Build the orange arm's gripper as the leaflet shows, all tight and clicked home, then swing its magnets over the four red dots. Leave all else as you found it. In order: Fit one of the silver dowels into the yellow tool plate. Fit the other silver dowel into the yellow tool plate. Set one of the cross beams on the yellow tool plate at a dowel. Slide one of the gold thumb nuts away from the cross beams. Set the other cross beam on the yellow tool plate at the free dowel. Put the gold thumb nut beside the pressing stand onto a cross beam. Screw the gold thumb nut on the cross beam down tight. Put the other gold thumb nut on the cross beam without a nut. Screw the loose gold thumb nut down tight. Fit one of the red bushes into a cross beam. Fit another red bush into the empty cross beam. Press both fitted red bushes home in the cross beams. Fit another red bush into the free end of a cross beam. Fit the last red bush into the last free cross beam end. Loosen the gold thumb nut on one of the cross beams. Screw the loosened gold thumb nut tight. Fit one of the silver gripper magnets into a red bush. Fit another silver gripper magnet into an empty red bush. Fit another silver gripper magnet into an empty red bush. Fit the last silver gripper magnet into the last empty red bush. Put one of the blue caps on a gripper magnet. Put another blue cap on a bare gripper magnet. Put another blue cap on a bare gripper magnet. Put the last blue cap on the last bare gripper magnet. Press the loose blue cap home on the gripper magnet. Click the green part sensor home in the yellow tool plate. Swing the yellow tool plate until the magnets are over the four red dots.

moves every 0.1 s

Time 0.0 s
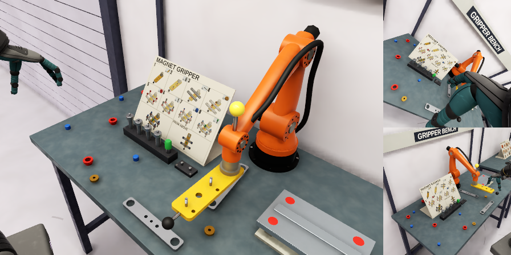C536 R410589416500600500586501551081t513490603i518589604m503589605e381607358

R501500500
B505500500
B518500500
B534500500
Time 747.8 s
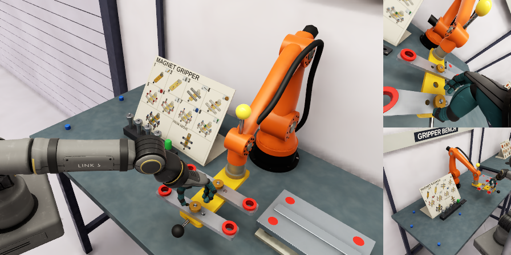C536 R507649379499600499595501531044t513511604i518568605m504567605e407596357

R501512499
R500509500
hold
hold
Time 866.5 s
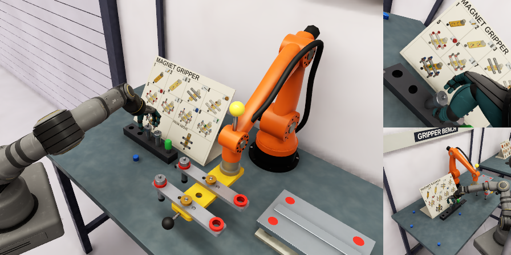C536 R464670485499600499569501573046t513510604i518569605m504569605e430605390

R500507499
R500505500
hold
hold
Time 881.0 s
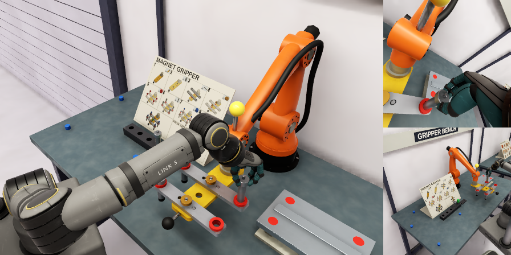C536 R537636384500600502596500528015t511524604i518553605m503550604e448607333

hold
Rt504515496i499487496
hold
hold
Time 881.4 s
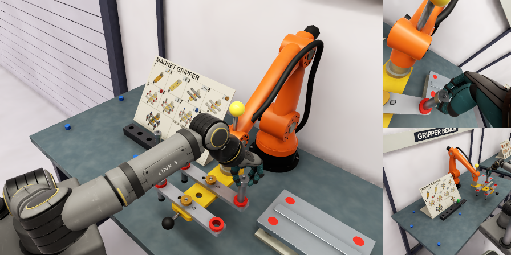C536 R537636384500600502596500528015t511524604i519553605m503550604e448607333

R500501500
R500503500
R500505500
R501506500
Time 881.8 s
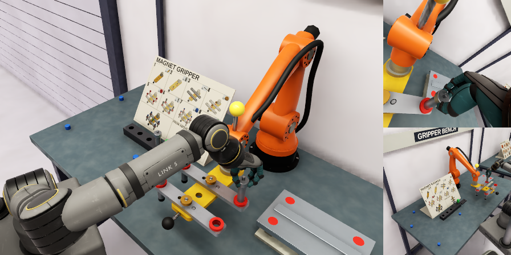C536 R537637384500600502596500528015t512524604i519553606m503550604e448607333

R501509500
R500511500
R500512500
R499513500t504515495m500498499
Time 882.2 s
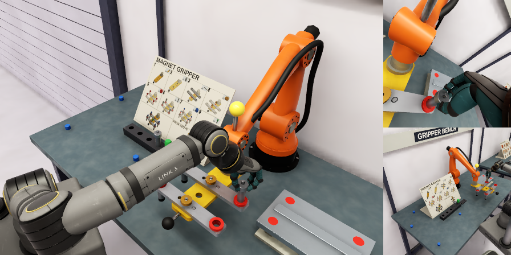C536 R538641384500600502596500528015t512524604i519553606m503550604e448608332

R500513500
R500513500e501508496
R500512500
R500513501
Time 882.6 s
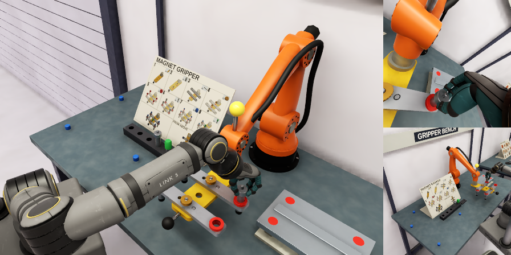C536 R537645384500600502596500528015t513524604i519553606m503550604e448610331

R499512501
R500512500
R499511500
R500509499
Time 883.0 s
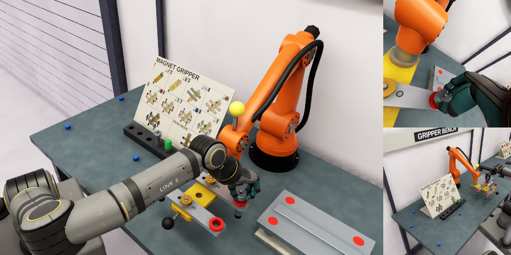C536 R537649384500600502596500528015t513524604i519553606m503550604e448611330

R500506500
R500504500t504515496i498485495
hold
hold
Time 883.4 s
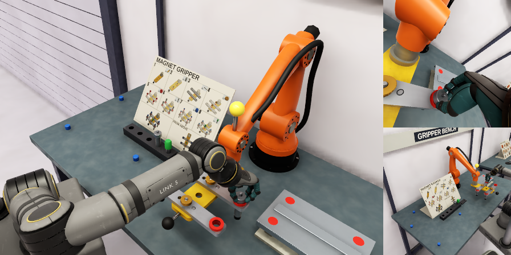C536 R537651384500600502596499528015t514524604i518554606m503550604e448611329

Rt501516495i499486495m501495498
Rm501495499
hold
hold
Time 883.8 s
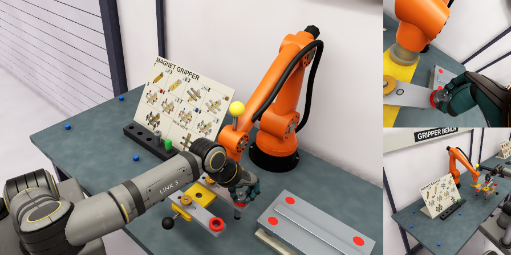C536 R537651384500600502596499528015t513524604i518554606m503549605e448611329

Rt500508498i500493498m500498499
Rt500499500i499500500m500500499
Ri500501500m500501499
Rt500498500i500501500m500502500
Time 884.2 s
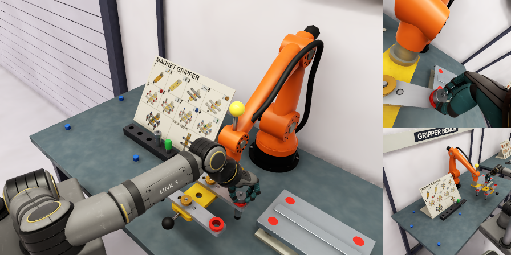C536 R537651384500600502596499528020t513521604i518557606m503550604e448611329

R500502502t500497500i500503499m500507500
Rt500493500i500506499m500511501
Rt500488500i500510499m500516500
Rt500491500
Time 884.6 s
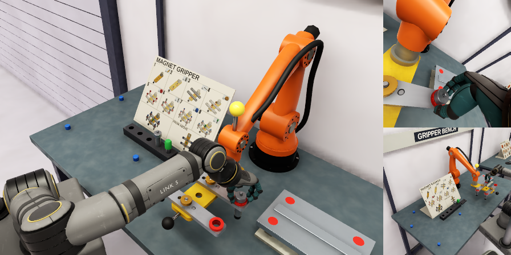C536 R537651384500600502596500528038t513513605i518565605m503563605e448611330

Rm500508500
hold
hold
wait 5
R500492500
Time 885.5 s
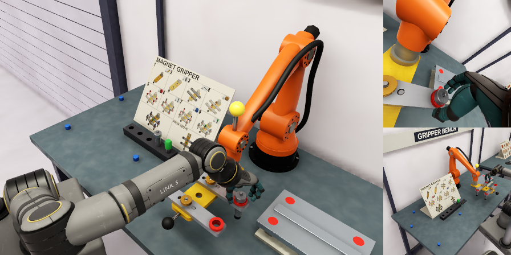C536 R537651384500600502596500528046t513510604i518569605m503568605e448611330

R500484500
R498473502
R494468505500499500500
R481472511500496501500
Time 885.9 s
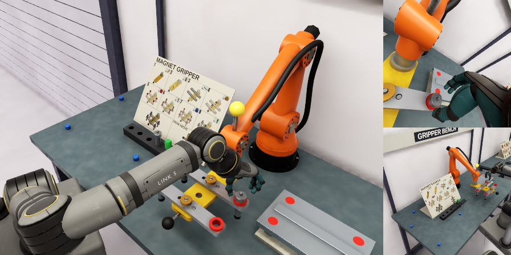C536 R536643385500600502596499529046t513510604i518569605m503568605e448609331

R467479516499493501500e485492494
R455488520499490500500
R450492521498490500500
R449495524498489500500
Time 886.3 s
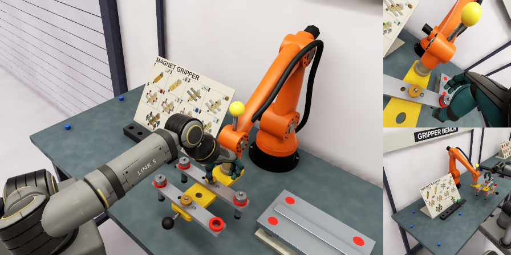C536 R522638391500600500592500538046t513510604i518569605m503568605e441606328

R450497527498489501500e482497492
R456499535499489501500
R462501543500490501500e501496503
R468502549500490501500
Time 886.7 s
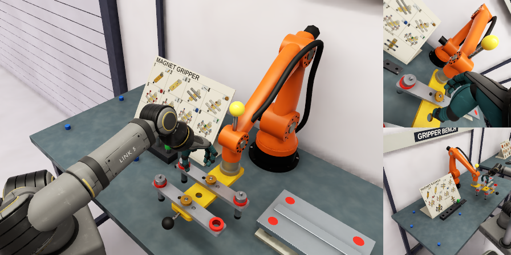C536 R507638402500600499587500549046t513510604i518569605m503568605e437604327

R471504551500490501500
R471504551500490501500e514491516
R471505551501490501500
R471504552501490501500
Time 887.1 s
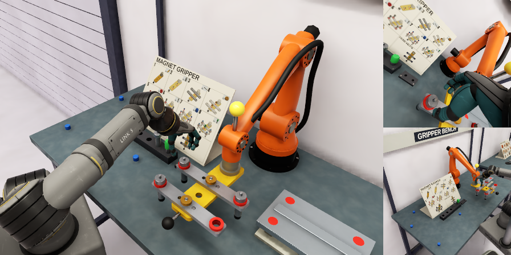C536 R497639419499600499581501559046t513510604i518569605m503568605e441601332

R472505553501490500500e516489525
R475508553500491500500
R477512554500492500500e518488532
R480517554500493500500
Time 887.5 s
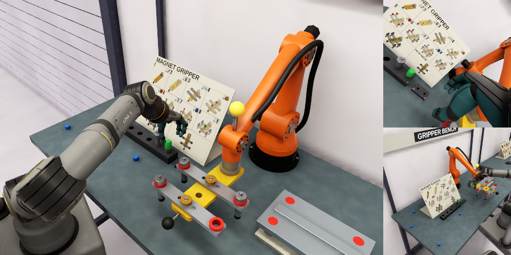C536 R488642437499600499574501567046t513510604i518569605m503568605e446597341

R482519555501494500500
R483520554501494500500e516490542
R483520553501494500500
R483520552501493500500
